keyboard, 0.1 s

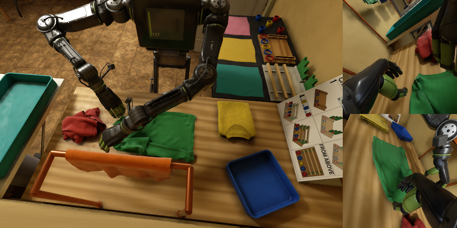R -263 723 464, 0 100 0, 75 0 -66, 40, tips 15 19 124, 21 74 126, 4 74 126, -13 75 122, -28 77 109. L -256 718 287, -19 98 -7, 92 20 33, 40, tips 15 -19 124, 21 -74 125, 4 -74 125, -13 -75 121, -27 -77 109. Base. Camera 812, 0 86 52, 100 0 0

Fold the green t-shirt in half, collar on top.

R> d1 r3 w1 e1 x2 L> d16 r9 s3 q2 l1 x2
